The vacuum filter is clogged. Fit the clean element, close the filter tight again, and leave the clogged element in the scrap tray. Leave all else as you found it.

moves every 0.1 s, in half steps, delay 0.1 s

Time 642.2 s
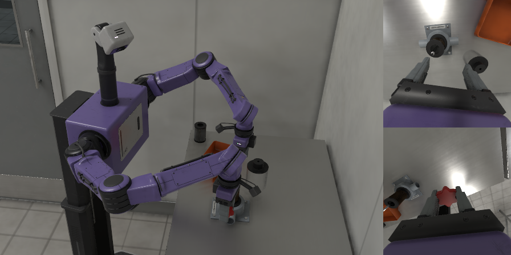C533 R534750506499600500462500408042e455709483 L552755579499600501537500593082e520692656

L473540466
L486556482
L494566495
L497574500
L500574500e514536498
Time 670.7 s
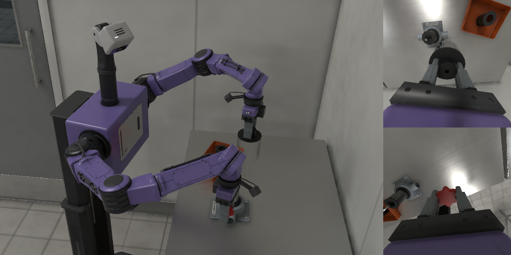C533 R534750506499600500462500408041e455709483 L559728589499600501537500593042e520690662

L443496429
L445502433e493492458
L456510444
L469524458
L481538474
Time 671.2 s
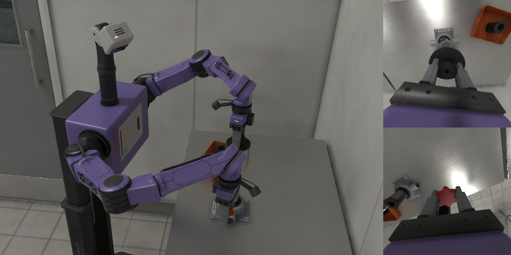C533 R534750506499600500462500408041e455709483 L548728575499600501537499593042e518687653

L489550487
L495556496e514526508
L497560500e516530512
L499558502e515530511
L500558503
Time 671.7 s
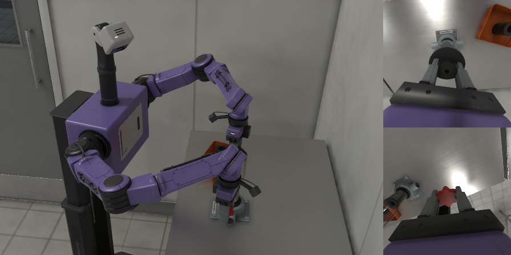C533 R534750506499600500462500408041e455709483 L546740573499600501537500593042e520691652

L499558502
L500558500
L498552499
L499544502e511524505
L499532502
